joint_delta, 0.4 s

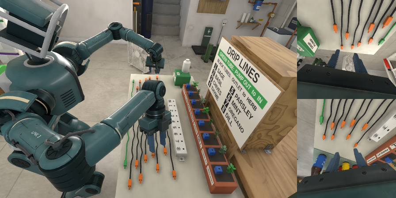R joints 111 39 -100 97 -91 104 -77, 493 -237 937, 13 -33 -93, 75 64 -13, 44. L joints 115 46 -115 92 -97 99 -57, 508 356 902, 5 48 -88, -99 14 2, 42. Torso joints 254. Base. Camera 429 -582 1435, 4 77 -64, 100 -1 6

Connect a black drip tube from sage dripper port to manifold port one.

R484439448395457499607487 L468428497423497503535487 T501 B500500500
